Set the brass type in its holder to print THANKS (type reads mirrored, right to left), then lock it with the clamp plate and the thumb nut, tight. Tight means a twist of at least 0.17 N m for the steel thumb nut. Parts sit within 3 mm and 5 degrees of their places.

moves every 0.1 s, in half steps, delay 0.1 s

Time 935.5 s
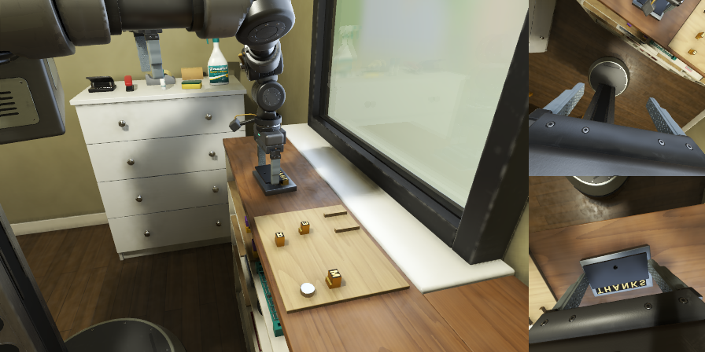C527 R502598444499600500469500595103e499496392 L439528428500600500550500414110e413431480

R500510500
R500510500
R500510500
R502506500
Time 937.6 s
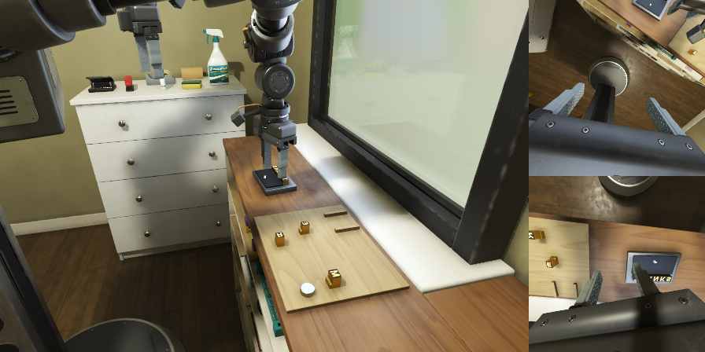C527 R506586418500600500441500581047e506482367 L439528428500600500550500414110e413430480

R520500371500430500500e506512366
R520500369500430500500e496516364
R520500365498430500500e486516365
R520502365498428500500e476526363
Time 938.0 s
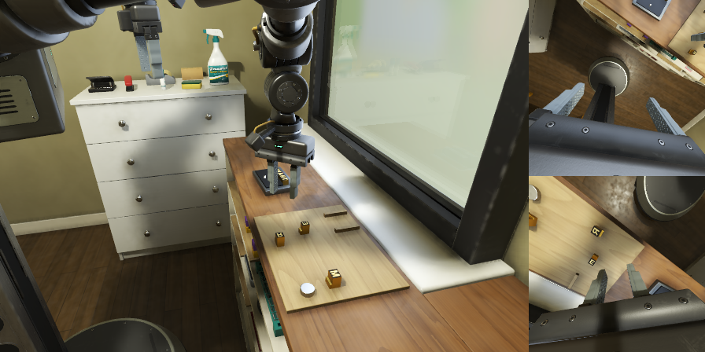C527 R511585391500600500409500542036e508484339 L439528428500600500550500414110e413430480

R520500367500430500500
R518502369498432500500
R518508379498442500500e457518398
R517516393498458500500e458528412
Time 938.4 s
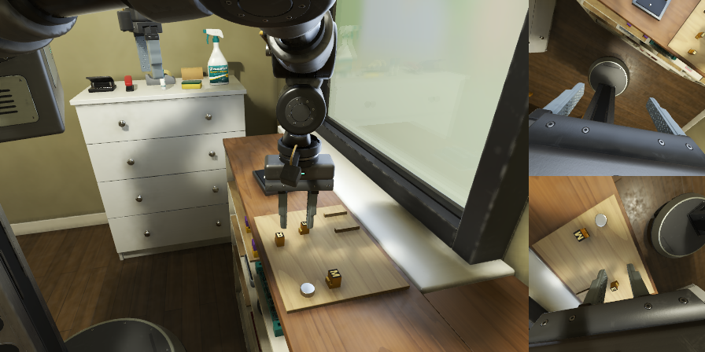C527 R515586364500600500400500494036e502487312 L439528428500600500550500414110e413430480

R512528422500478500500
R508538450
R503538476
R502528492
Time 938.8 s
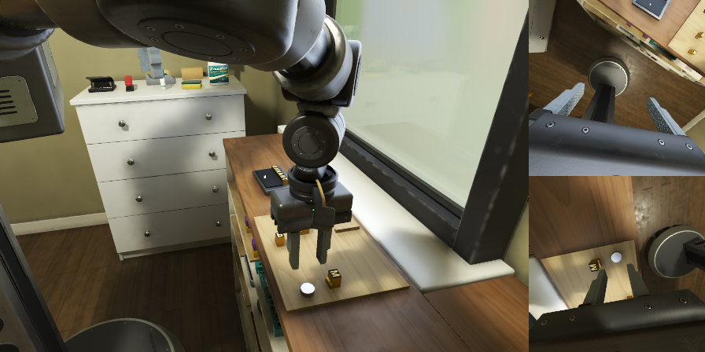C527 R518591346500600500403500474036e495493298 L439528428500600500550500414110e413430480

R500518500e502516502
R500508502e500516498
R498504500e498510496
Re500502498
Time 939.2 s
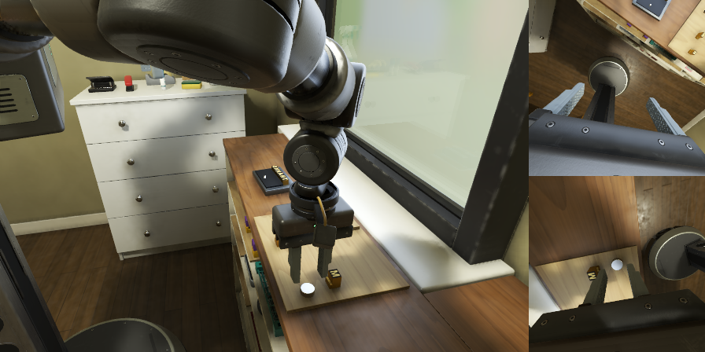C527 R518596345500600500403500475036e495496298 L439528428500600500550500414110e414430480

hold
hold
hold
hold
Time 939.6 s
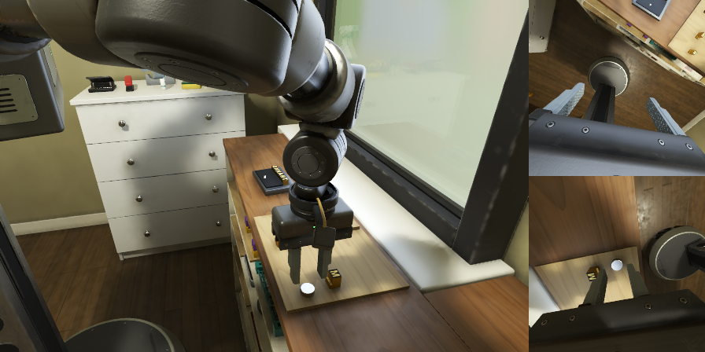C527 R518596345500600500403500475036e495496298 L439528428500600500550500414110e414430480

hold
R500508500
R500518500
R500524500
R500526500
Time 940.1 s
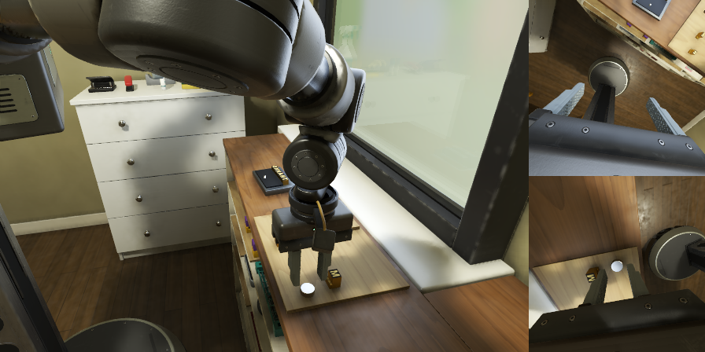C527 R518598345500600500403500475036e495497298 L439528428500600500550500414110e414430480

R500524500
R498518500
R498510500
R498506500
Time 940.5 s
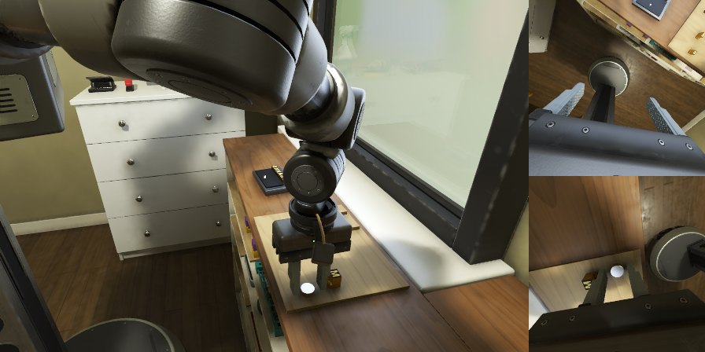C527 R518602345500600500403500475036e496499300 L439528428500600500550500414110e414430480

hold
hold
R500500502500498500478
hold
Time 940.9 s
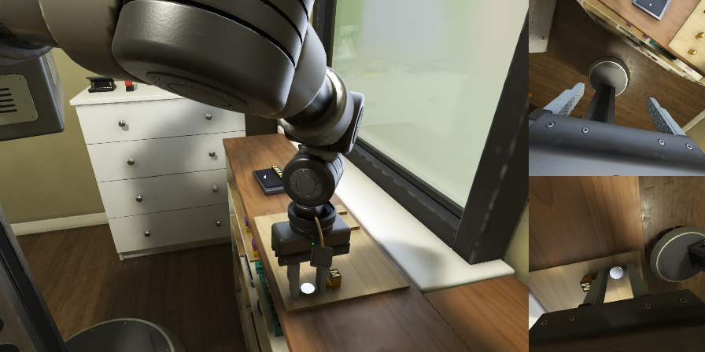C527 R518603345500600500403500475036e496500300 L439528428500600500550500414110e414430480

R500500500
hold
hold
hold
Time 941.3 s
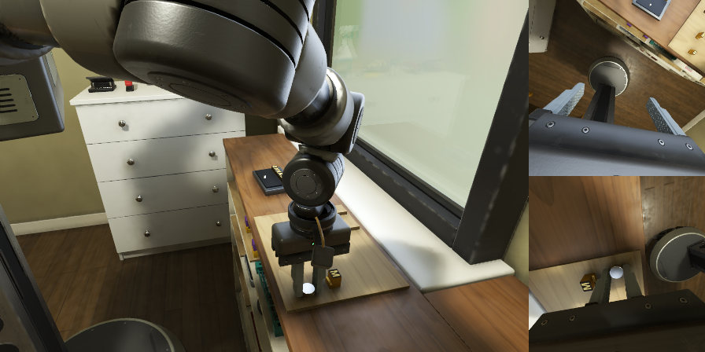C527 R518603345500600500404500474023e496500300 L439528428500600500550500414110e414430480

R500484500
R500464502
R498440508
R493424520
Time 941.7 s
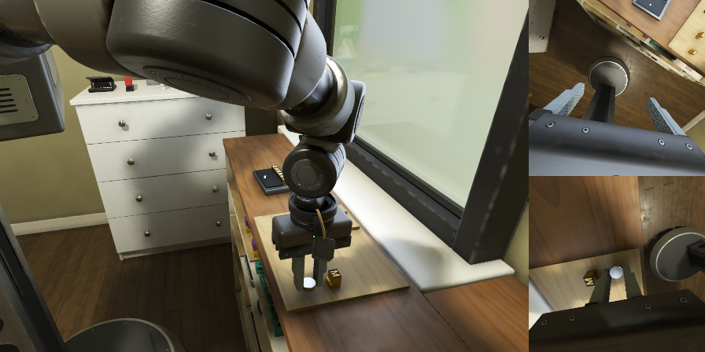C527 R518599345500600500403500474023e496499299 L439528428500600500550500414110e414430480

R487428555500492502500
R484448589498482502500
R481472611498470500500e546478592
R478488619500462500500e543482600
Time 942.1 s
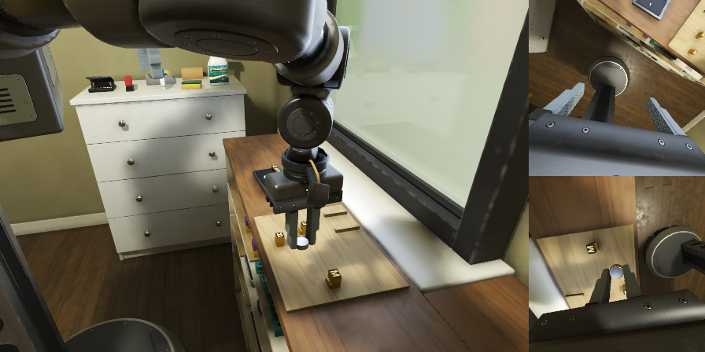C527 R516586358500600500406500466023e498493303 L439528428500600500550500414110e414430480

R478496619500458500500
R478496619500456500500
R478498621500456500500
R478502621502456500500
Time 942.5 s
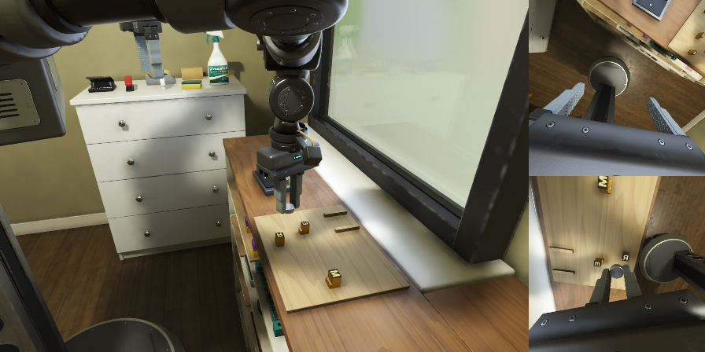C527 R511585383501600499421500439023e506490326 L439528428500600500551500414110e412431480

R478502621502456500500
R476500619500456500500
R478498619500456500500e499492618
R479498617500458500500e491492616
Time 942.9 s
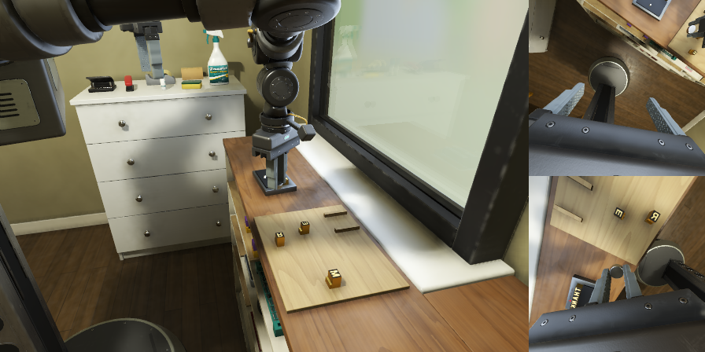C527 R506585408500600499443500418023e509490350 L439528428500600500550500414110e413431480

R479500617500456500500e483496615
R477506617502458500500e475504613
R481512609502466500500
R484522593500474500500
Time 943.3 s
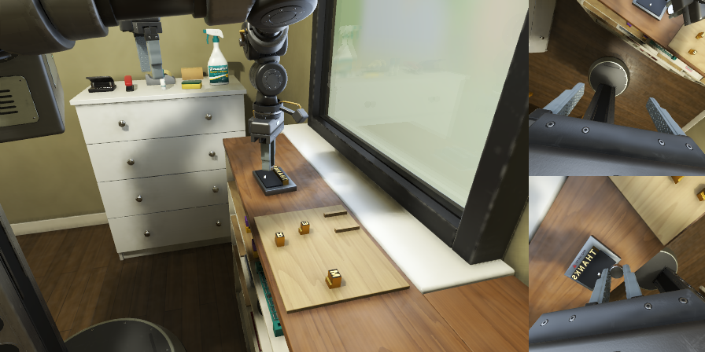C527 R502586432500600500471500404023e506490374 L439528428500600500550500414110e413430480

R489532564
R492536534
R497532512502500498500
R500524502
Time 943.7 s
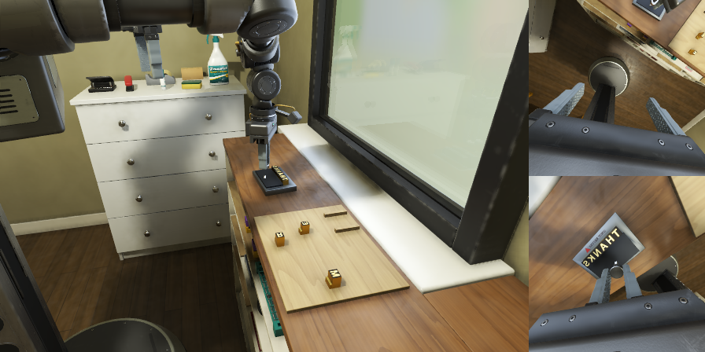C527 R500592444500600499479499402023e500494389 L439528428500600500550500414110e413430480

R500514498
R500508500
hold
hold
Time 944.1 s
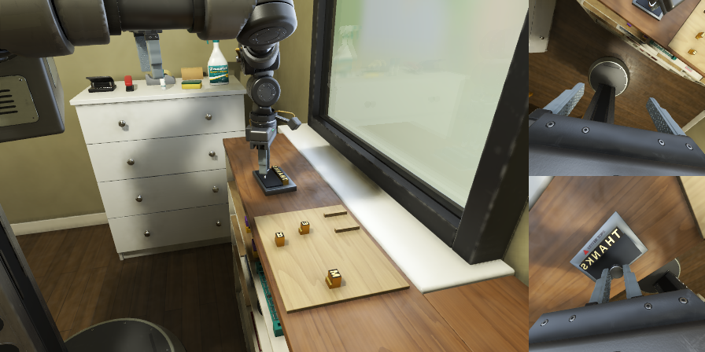C527 R500595443501600500479500402023e500497390 L439528428500600500550500414110e413430480

hold
hold
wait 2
R500502500
R500506498
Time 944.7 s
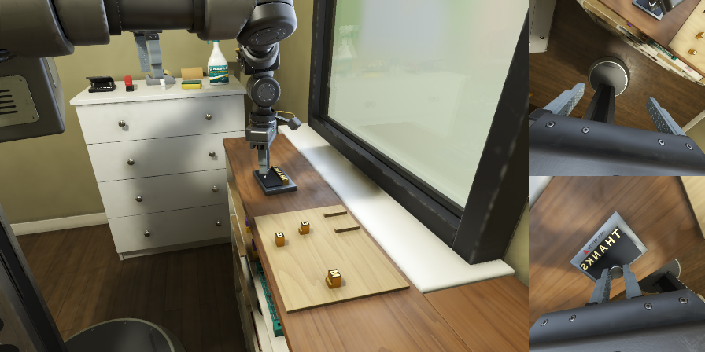C527 R500595443501600500479500402023e500497390 L439528428500600500550500414110e413430480

R500508498
R500508498
hold
R498504500
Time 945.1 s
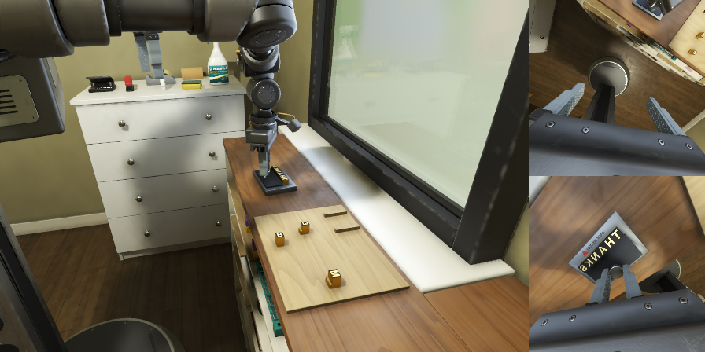C527 R500597443501600500479500402023e500498390 L439528428500600500550500414110e413430480

hold
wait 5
R500500500
R500502498
R500504498
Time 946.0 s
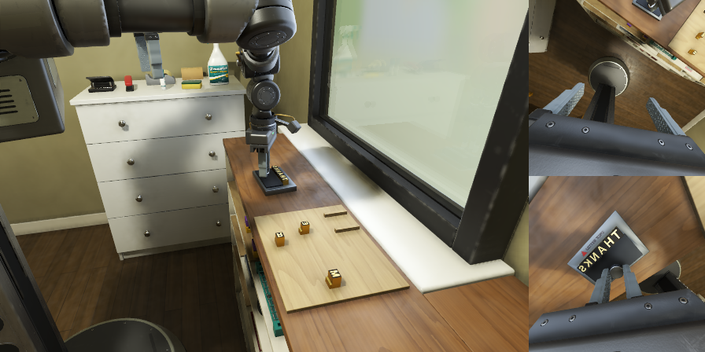C527 R500597443501600500479500402023e500498390 L439528428500600500550500414110e413430480

R500504500
R500504500
R500506500
R500508500
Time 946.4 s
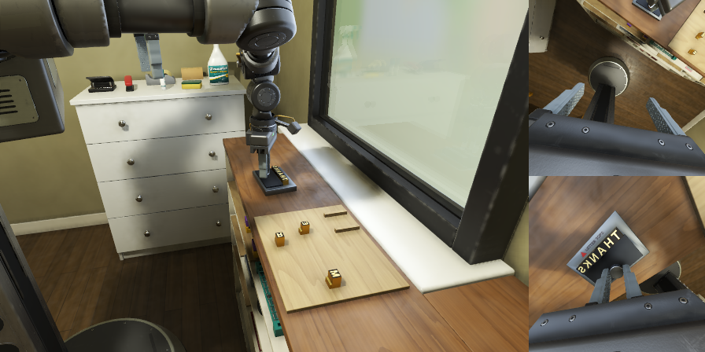C527 R500598443501600500479500402023e500499390 L439528428500600500550500414110e413430480

R500500500
hold
hold
hold
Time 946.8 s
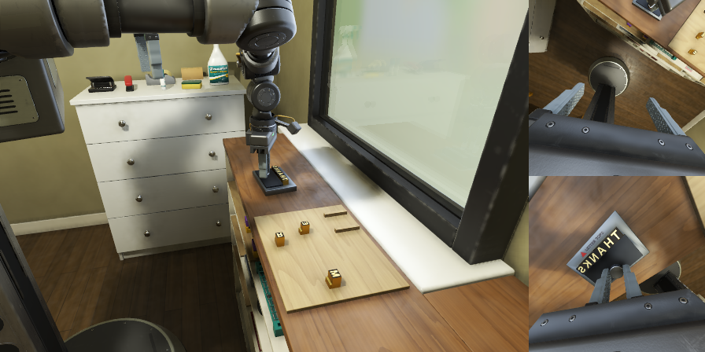C527 R500598443500600500479500402023e500499390 L439528428500600500550500414110e413430480

hold
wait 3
R500498502
hold
hold
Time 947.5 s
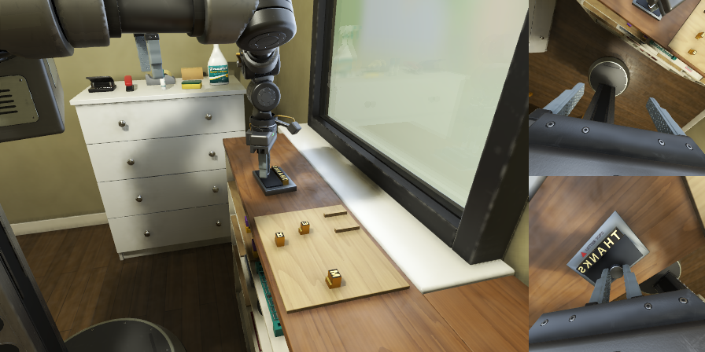C527 R500598443501600500479500402023e500499390 L439528428500600500550500414110e413430480

R500502500
R500504500
R500506498
R500506500
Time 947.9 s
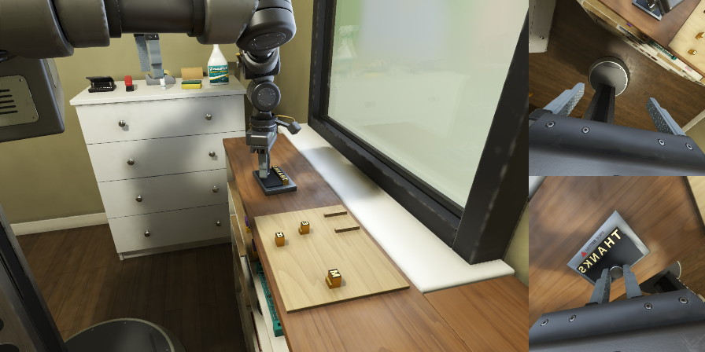C527 R500598443500600500479500402023e500499390 L439528428500600500550500414110e413430480

R500500500
hold
hold
hold
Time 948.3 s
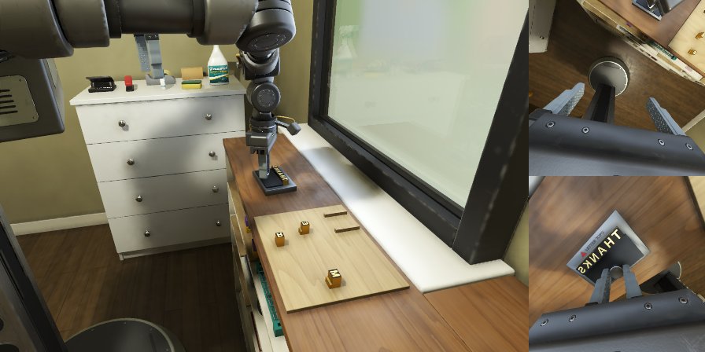C527 R500599443501600500479500402023e500499390 L439528428500600500550500414110e413430480

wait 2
R500500500500522500500
R500502500500548500500
R500502500500582500500
R500502500500608500500
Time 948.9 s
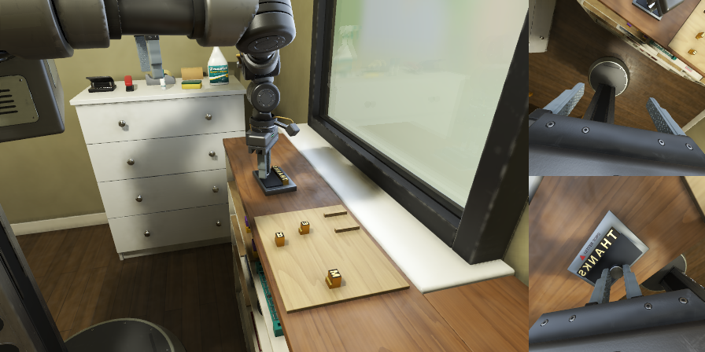C527 R500599443501600500464500407023e500500390 L439528428500600500550500414110e413430480

R500502500500622500500
R500502500500624500500e500514496
R500502500500624500500e500504500
R500502500500624500500e500502500
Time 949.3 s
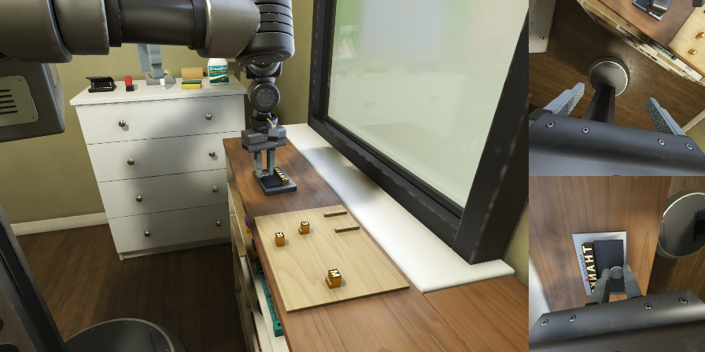C527 R500599443500600499407500462023e500505389 L439528428500600500550500414110e413430480

R502502498500624500500e500498496
R502502498500624500500
R502502498500624500500e500498496
R500502498500624500500e500496496
